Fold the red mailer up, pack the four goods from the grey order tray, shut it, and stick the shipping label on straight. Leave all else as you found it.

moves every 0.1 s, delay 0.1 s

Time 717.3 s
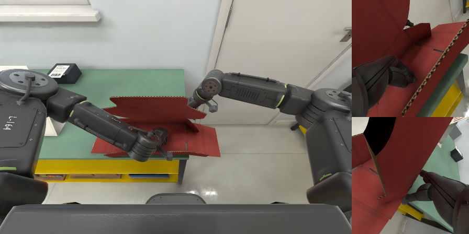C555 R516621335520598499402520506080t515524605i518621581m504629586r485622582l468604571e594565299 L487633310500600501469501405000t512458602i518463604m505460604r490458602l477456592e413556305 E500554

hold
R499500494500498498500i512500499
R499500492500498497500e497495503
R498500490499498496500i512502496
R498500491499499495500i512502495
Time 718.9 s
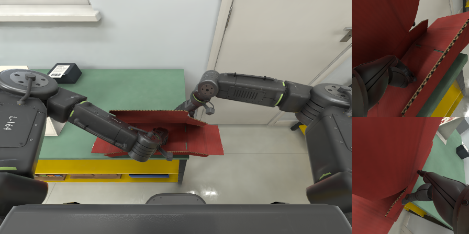C555 R516620331528596498404528507080t515524605i523620582m504629586r485622582l468604571e592562301 L487633310500600501469501405000t512458602i518463604m505460604r490458602l477456592e414556306 E500554

R499504490499498494500i510503494
R499505491499498495500
Ri511503494
Ri512503494
Ri513503494
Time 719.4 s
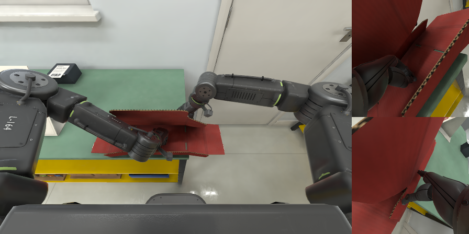C555 R516621329533595497406533508080t515524605i521622579m504629586r485622582l468604571e591562302 L487633310500600501469501405000t512458602i518463604m505460604r490458602l477456592e413556306 E500554

Ri513503494
Ri513502494
Ri513502495
R499501501500497501500
R500500505499497505500i513502494
R500500512497497510500i512501496
